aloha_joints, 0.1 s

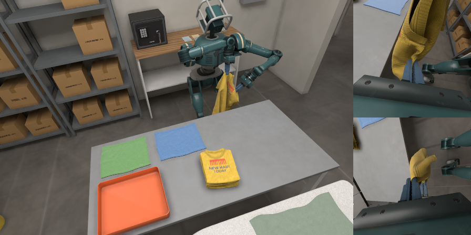R joints 116 18 -84 109 -76 101 -1, 373 -29 1066, 25 -10 -96, -97 -4 -25, 3. L joints 58 58 -70 123 -78 45 -39, 374 57 892, 3 -81 -59, -100 -3 -1, 4. Torso joints 321. Base. Camera 1495 -634 1818, -72 14 -68, 27 96 -9
[1.018, 1.006, -1.225, 2.143, -1.362, 0.791, -0.674, 0.03, 2.027, 0.315, -1.465, 1.895, -1.333, 1.770, -0.012, 0.02, 0.321, 0.000, 0.000, 0.000]

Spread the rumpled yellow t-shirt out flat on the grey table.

[0.974, 0.978, -1.229, 2.118, -1.347, 0.740, -0.718, 0.00, 2.065, 0.293, -1.496, 1.877, -1.312, 1.755, -0.018, 0.00, 0.323, 0.000, 0.000, 0.000]
